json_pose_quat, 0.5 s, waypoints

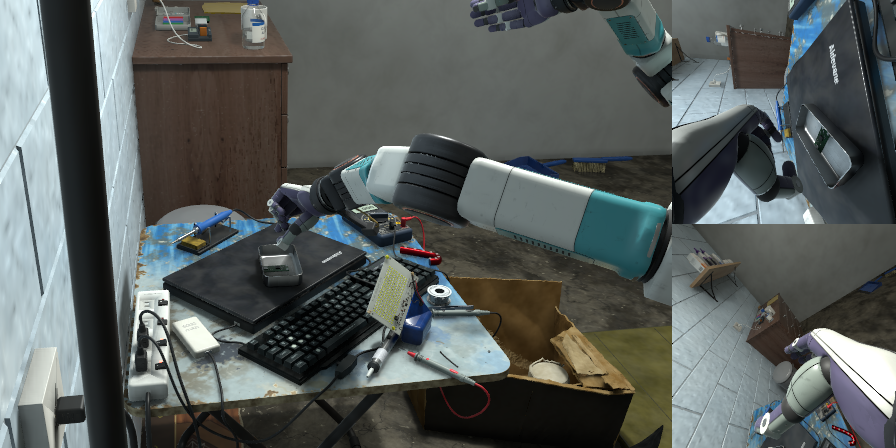R 637 -192 1052, 82 48 -32, 45 -88 -16, 93, tips 15 -10 122, 21 103 119, 4 105 123, -13 105 119, -28 101 98. L 857 91 652, 50 48 -72, -69 72 0, 14, tips 17 -24 105, 17 -71 106, 7 -34 83, -8 -31 75, -18 -30 66. Camera 104 1036 1256, 50 -75 -43, -83 -56 3
{"right": {"position": [0.637, -0.192, 1.052], "rotation": [0.202, -0.799, -0.145, -0.548], "gripper": 0.093, "thumb": [0.015, -0.010, 0.122], "index": [0.021, 0.103, 0.119], "middle": [0.004, 0.105, 0.123], "ring": [-0.013, 0.105, 0.119], "little": [-0.028, 0.101, 0.098]}, "left": {"position": [0.857, 0.091, 0.652], "rotation": [0.349, -0.345, 0.860, 0.139], "gripper": 0.014, "thumb": [0.017, -0.024, 0.105], "index": [0.017, -0.071, 0.106], "middle": [0.007, -0.034, 0.083], "ring": [-0.008, -0.031, 0.075], "little": [-0.018, -0.030, 0.066]}}

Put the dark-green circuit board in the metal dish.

{"right": {"position": [0.637, -0.193, 1.052]}, "left": {"position": [0.789, 0.101, 0.704], "rotation": [0.348, -0.345, 0.861, 0.140], "gripper": 0.035, "thumb": [0.015, -0.011, 0.112], "index": [0.015, -0.085, 0.114], "middle": [0.006, -0.036, 0.086], "ring": [-0.008, -0.031, 0.078], "little": [-0.018, -0.032, 0.070]}}
